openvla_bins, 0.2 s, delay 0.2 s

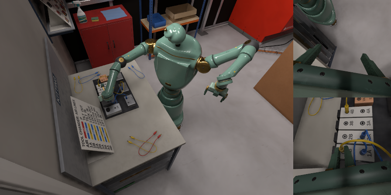R -373 -10 1362, -42 3 91, 77 -51 38, 12. L 474 -6 1131, 4 48 87, 86 43 -28, 110. Base. Camera 2020, 0 -60 -80

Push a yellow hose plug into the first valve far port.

128 129 130 128 128 128 0 128 128 128 128 128 128 255 128 128 128
